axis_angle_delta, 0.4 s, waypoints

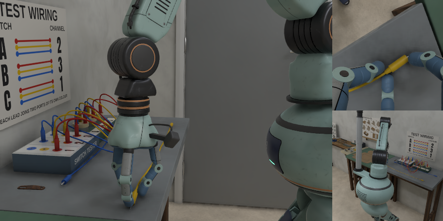R 366 293 17, 0 4 -100, 87 49 2, 29, tips 0 -14 147, 35 20 146, -12 7 146. Base. Camera 224 885 308, 13 -97 -22, -99 -14 0

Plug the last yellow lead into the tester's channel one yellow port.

position: 0.0 0.0 -0.2; rotation: -0.98 0.15 -0.16 0.2; gripper: 2.4; thumb: 0.0 0.4 0.0; index: -0.4 -0.1 0.1; middle: 0.3 -0.2 0.0
base: 0.0 0.0 0.0
